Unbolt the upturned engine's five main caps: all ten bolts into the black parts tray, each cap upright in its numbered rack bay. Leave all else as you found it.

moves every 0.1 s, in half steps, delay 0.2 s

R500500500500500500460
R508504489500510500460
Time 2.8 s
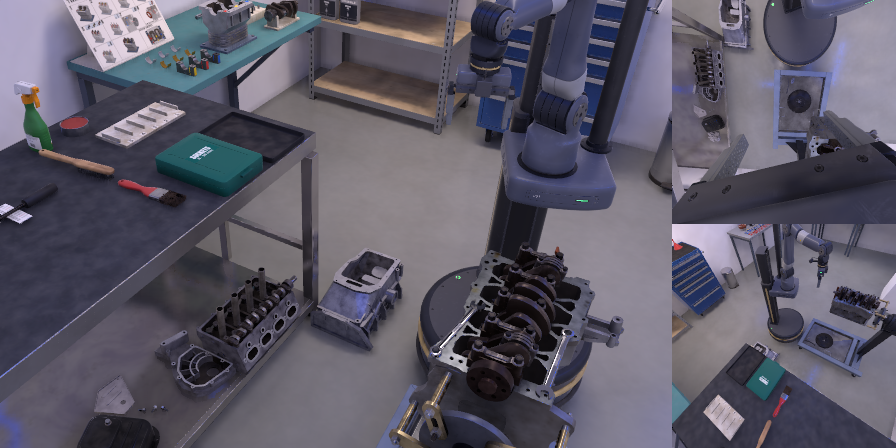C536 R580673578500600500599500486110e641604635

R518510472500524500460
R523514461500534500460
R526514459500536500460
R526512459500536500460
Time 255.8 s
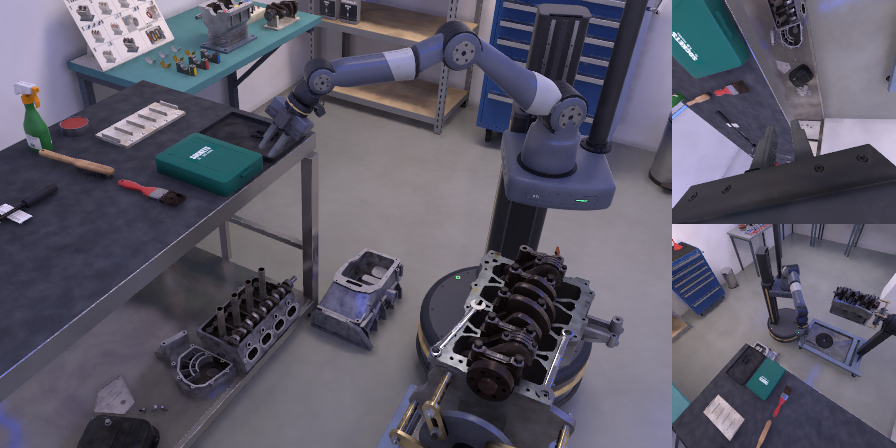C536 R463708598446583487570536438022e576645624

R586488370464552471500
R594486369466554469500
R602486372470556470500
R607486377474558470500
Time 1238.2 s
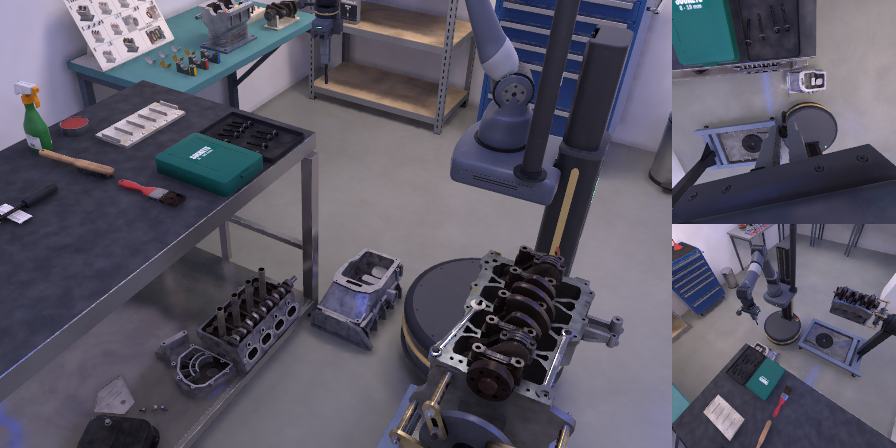C536 R494686694500600500532500595013e578616684

hold
hold
hold
hold
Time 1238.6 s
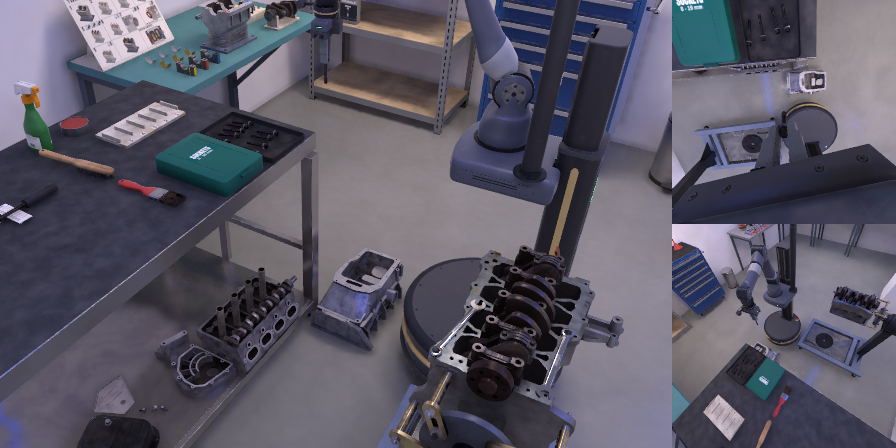C536 R494686693500600500532500595013e578617683

R483508508501502506500
R457520517502502514500
R432534529503504523500
R414540537503504527500
R408544542504506531500
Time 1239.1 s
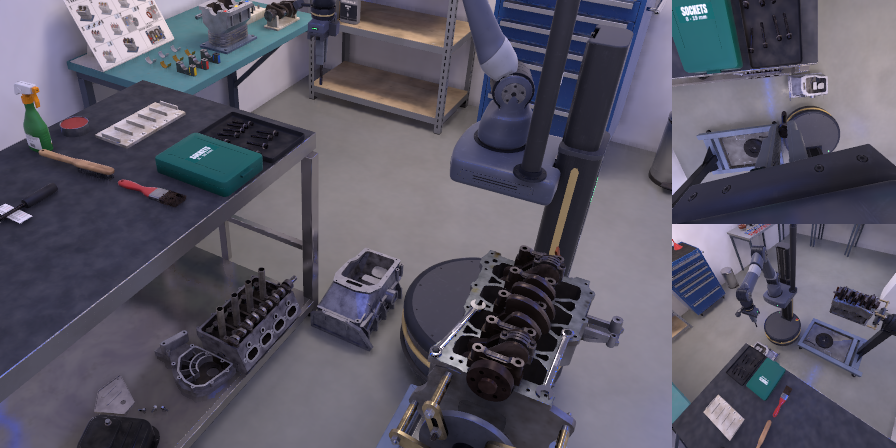C536 R488689696493600501533501594013e574619685

R407542544506506533500
R411538545506506533500
R413540545506506533500
R413542549506506533500
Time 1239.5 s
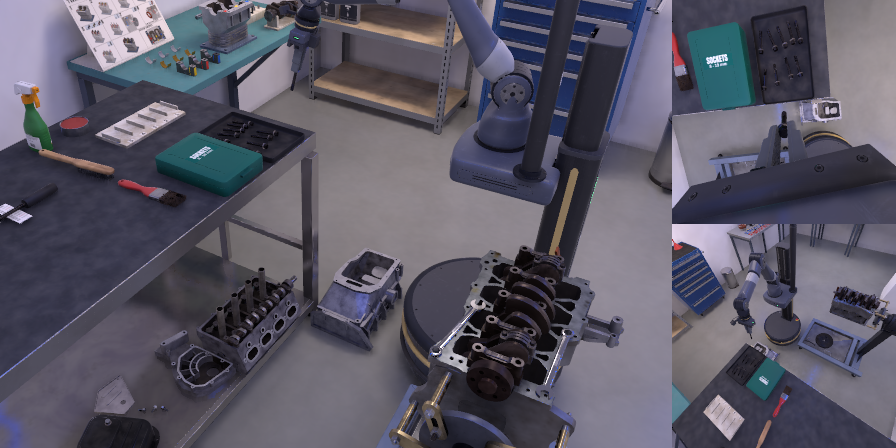C536 R466699706470595505537506593013e565627688

R415544551506506533500
R418548554505506535500
R422552554508506533500
R428556553508506533500
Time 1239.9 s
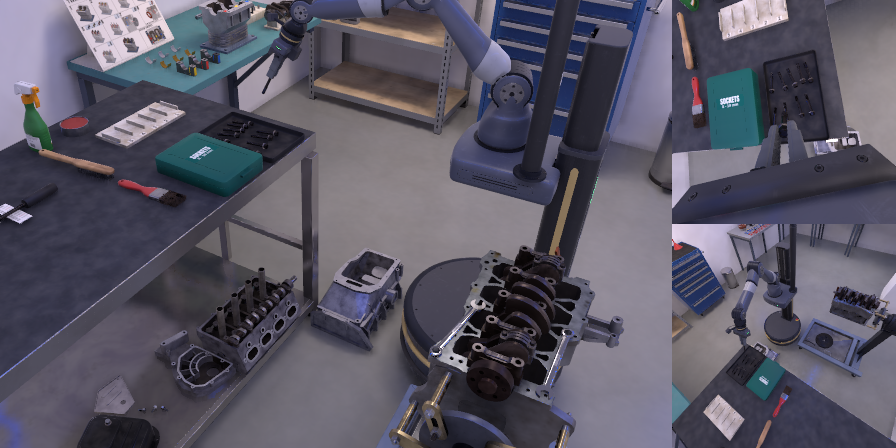C536 R447710716449585511539512592013e557636693

R430562553508506531500
R439566550506504529500
R447574547506504527500
R461584537505504523500
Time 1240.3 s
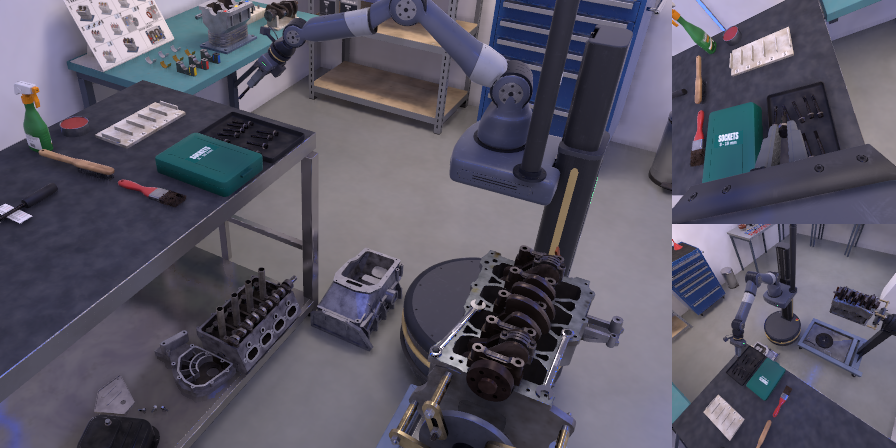C536 R433721726434573517539515591013e548651698

R470590526504502517500
R484576516503502510500
R495556505
R500544500
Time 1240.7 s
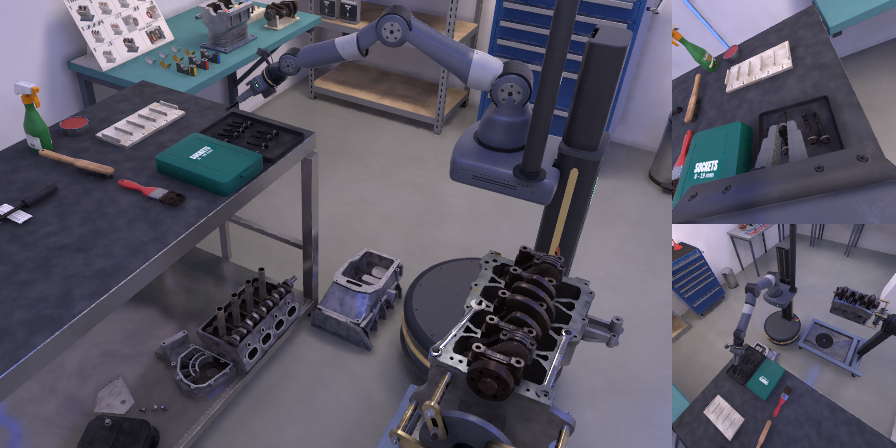C536 R424741733424562520539518590013e542667701

R500538500
R500528500
R502520500
R502508500
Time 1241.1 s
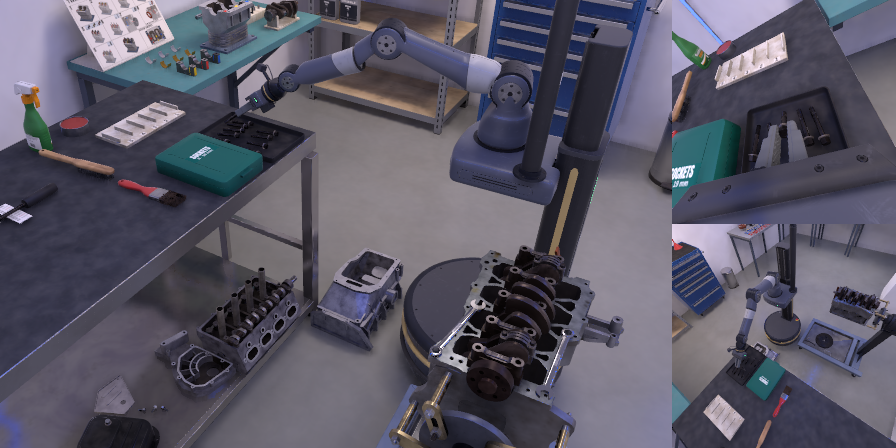C536 R424750733424562521539518590013e540673702

hold
hold
hold
R502498500500500500515
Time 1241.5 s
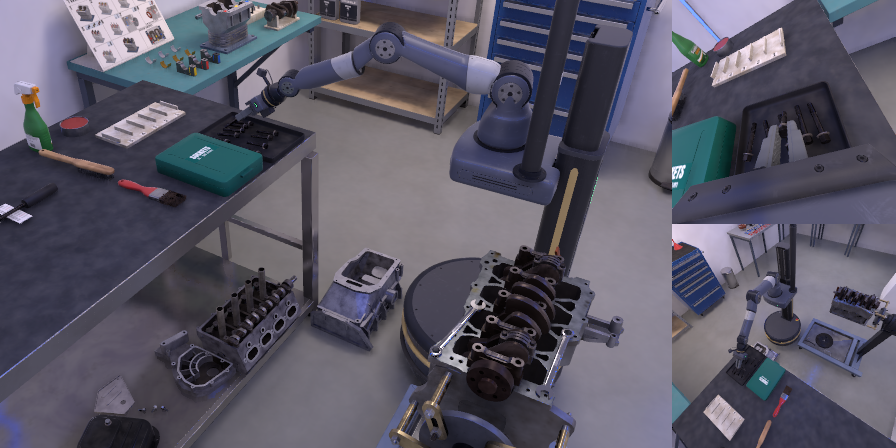C536 R424752733424562521539518590013e540674702

R502498500500500500511
hold
hold
hold
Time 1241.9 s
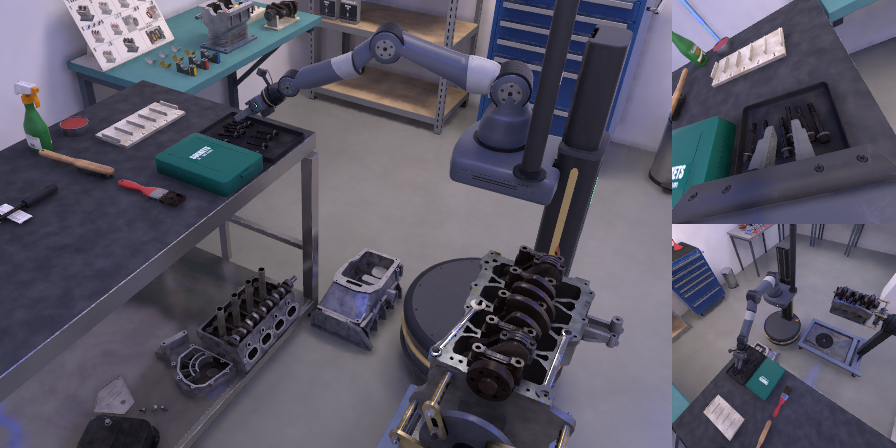C536 R424752733424562521539518590024e540674702

hold
hold
hold
hold
